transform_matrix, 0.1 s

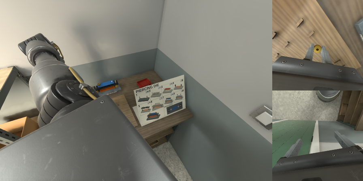R 512 -341 438, 0 0 -100, 0 100 0, 110. L 112 651 71, 1 0 -100, 94 34 1, 24. Base. Head 52 48. Camera 100 62 802, 42 53 -74, 78 -62 0
right matrix: -1.000 0.000 -0.001 0.512 0.000 1.000 0.000 -0.341 0.001 0.000 -1.000 0.438; gripper: 0.110
left matrix: -0.337 0.942 0.011 0.112 0.942 0.337 -0.002 0.651 -0.006 0.009 -1.000 0.071; gripper: 0.024
base: 0.000 0.000 0.000
head: 0.901 0.834

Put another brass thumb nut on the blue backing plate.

left matrix: -0.487 0.873 0.011 0.135 0.873 0.487 -0.001 0.663 -0.006 0.009 -1.000 0.078; gripper: 0.015
